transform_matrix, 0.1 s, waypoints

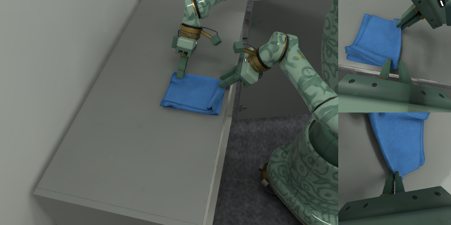R 522 -342 880, 43 23 -88, 61 64 46, 5. L 427 -244 876, 48 -50 -72, -72 -70 1, 22. Camera 914 337 1613, -29 -58 -76, -86 50 -6
right matrix: -0.667 0.611 0.426 0.522 0.733 0.642 0.227 -0.342 -0.134 0.463 -0.876 0.880; gripper: 0.005
left matrix: 0.509 -0.717 0.476 0.427 -0.516 -0.697 -0.498 -0.244 0.689 0.008 -0.724 0.876; gripper: 0.022

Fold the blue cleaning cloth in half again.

right matrix: -0.666 0.575 0.476 0.520 0.734 0.619 0.280 -0.344 -0.134 0.535 -0.834 0.877
left matrix: 0.461 -0.721 0.518 0.419 -0.470 -0.693 -0.546 -0.250 0.753 0.008 -0.658 0.875
